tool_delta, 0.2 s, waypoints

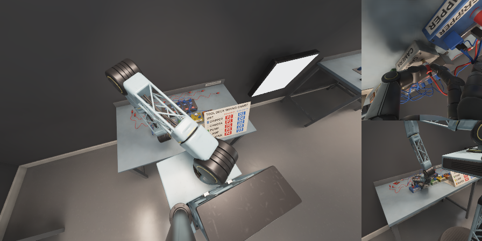R -110 976 551, 2 72 69, -77 -43 47, 7, tips 0 1 163, 30 126 156, 0 31 181, -30 126 155. Camera 1890, 0 85 53, 100 0 0

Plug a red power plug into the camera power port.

R500499501500500500493t500502499i500502498m500493498r500500500
